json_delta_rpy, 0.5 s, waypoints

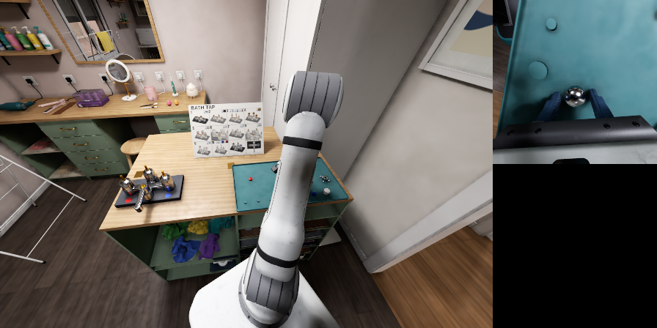R 363 -338 19, -1 1 -100, 100 8 0, 51. Base. Head -31 43. Camera -5 107 657, 63 -38 -68, -51 -86 0

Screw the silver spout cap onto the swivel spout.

{"arm": {"position": {"x": 0.0, "y": 0.0, "z": 0.1}, "rotation": {"roll": 0.0, "pitch": 0.0, "yaw": -0.2}, "grip": 0.25}, "base": {"forward": -0.1, "left": 0.0, "turn_left": 0.0}, "head": {"pan": 0.1, "tilt": 0.0}}
